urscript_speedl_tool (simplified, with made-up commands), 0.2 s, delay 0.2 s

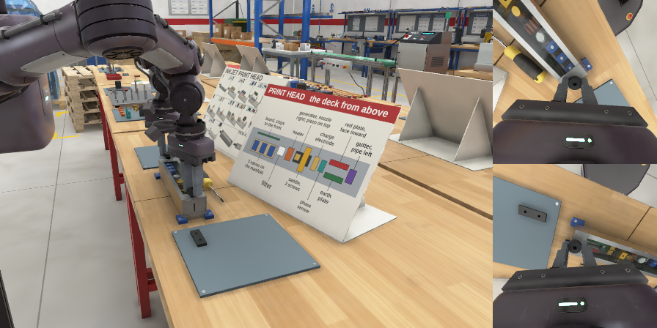R -122 353 821, 0 100 0, -71 0 70, 25. L -228 354 1086, 0 100 0, -93 0 38, 25. Base. Camera 1329, 0 34 94, 100 0 0

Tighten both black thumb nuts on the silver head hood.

right: speedl(in_tool([0.000, 0.000, 0.000, 0.00, 0.00, 0.13]), a=5)
right: rq_move(162)
left: speedl(in_tool([0.000, 0.000, 0.000, 0.00, 0.01, 0.12]), a=5)
left: rq_move(163)
set_base([0.000, 0.000, 0.00])
